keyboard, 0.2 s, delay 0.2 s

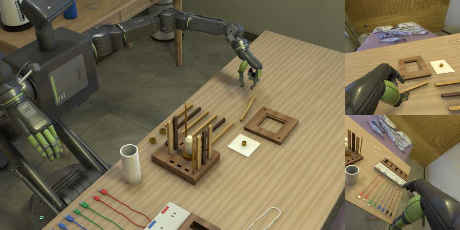R -377 821 881, 0 100 0, 80 0 -60, 96, tips 15 -12 123, 21 106 124, 4 106 125, -13 107 122, -28 104 102. L 267 1028 1416, -21 88 -42, -90 0 44, 12, tips 15 -28 124, 15 -67 126, 6 -44 74, -10 -40 66, -21 -39 59. Base. Camera 1128, -2 64 77, 100 3 0

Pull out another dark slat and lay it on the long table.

L> a26 r22 s24 i4 e1 l2
